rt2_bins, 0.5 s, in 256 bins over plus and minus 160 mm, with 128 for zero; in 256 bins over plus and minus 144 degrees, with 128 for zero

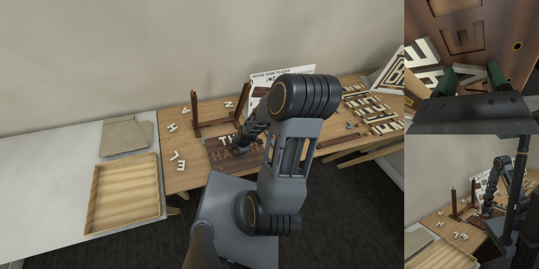R 359 80 783, 0 1 -100, -86 -50 0, 63. Base. Head 17 60. Camera 4 185 1497, 48 14 -87, 28 -96 0

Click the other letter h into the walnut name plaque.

0 128 133 149 129 125 131 84 128 128 128 128 128
